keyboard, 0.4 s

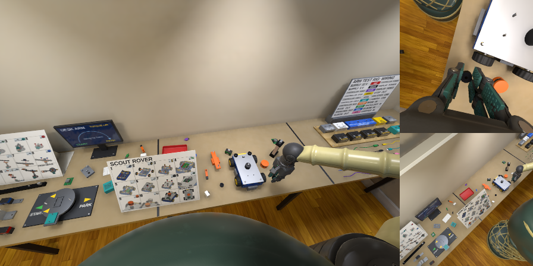R 411 803 409, 0 100 0, -21 0 98, 21. Base. Camera 1674, 0 74 68, 100 0 0

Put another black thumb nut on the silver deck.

> a62 r16 s5 q25 x21
